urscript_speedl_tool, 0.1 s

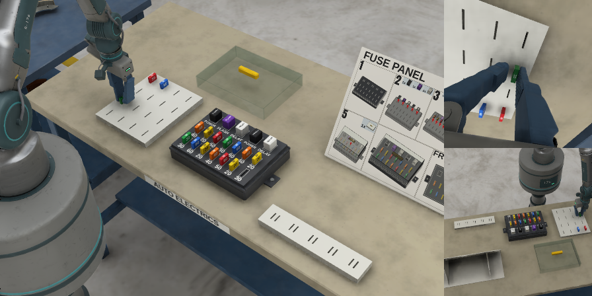R -394 1184 1454, 0 100 -1, -76 1 66, 19. Base. Camera 1221, -6 70 71, 100 8 0

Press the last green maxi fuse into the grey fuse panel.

speedl(in_tool([0.000, 0.000, 0.000, 0.00, 0.00, 0.00]), a=5)
rq_move(202)
set_base([0.000, 0.000, 0.00])
